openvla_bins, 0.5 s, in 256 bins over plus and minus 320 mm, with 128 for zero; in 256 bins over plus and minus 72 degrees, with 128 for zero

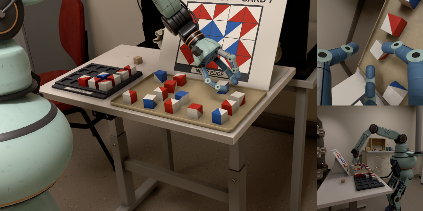R 213 -72 1246, 62 75 -21, -38 52 76, 45, tips 0 -30 147, 27 15 147, -27 16 146. Base. Camera 1312, -9 -89 -45

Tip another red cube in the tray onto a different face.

131 130 127 126 128 128 81 128 128 128 128 128 128 128 128 128 128 128 128
